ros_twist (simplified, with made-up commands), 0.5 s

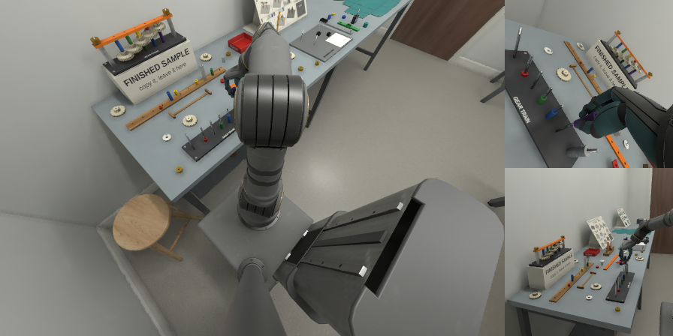R 380 -211 124, 0 0 -100, 96 27 0, 5, tips 13 31 104, 20 46 105, 5 50 105. Base. Camera -18 113 551, 31 -32 -90, -72 -69 0

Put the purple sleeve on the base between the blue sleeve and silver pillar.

twist: {linear: {x: 0.002, y: 0.004, z: -0.017}, angular: {x: -0.04, y: -0.08, z: 0.00}}
gripper: {position: 0.000}
thumb: {thumb_x: 0.000, thumb_y: 0.000, thumb_z: 0.000}
index: {index_x: 0.000, index_y: 0.000, index_z: 0.000}
middle: {middle_x: 0.000, middle_y: 0.000, middle_z: 0.000}
cmd_vel: {linear: {x: 0.000, y: 0.000}, angular: {z: 0.000}}
